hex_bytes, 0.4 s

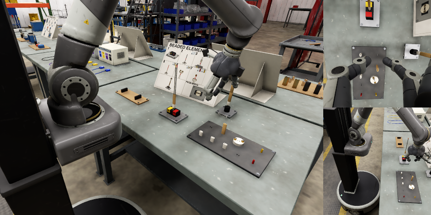R 215 325 692, -14 96 23, 71 -6 70, 26, tips 0 -26 175, 30 125 157, 0 24 178, -30 123 159. Camera 504, 1 50 87, 100 -2 0

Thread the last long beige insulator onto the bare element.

55784198C800800800D35800800800800800800800800800800800800
